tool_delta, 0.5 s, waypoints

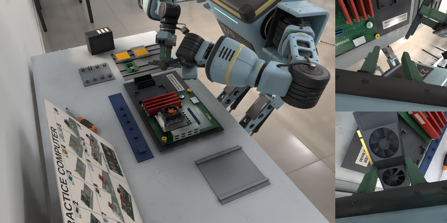R -23 633 1022, -11 84 -53, -33 -53 -78, 54. L 60 560 851, 0 76 65, -3 -65 76, 45. Base. Camera 732, -1 66 75, 100 2 0

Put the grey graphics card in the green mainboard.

R519532516487508482486 L520509521491497505496 B500500500
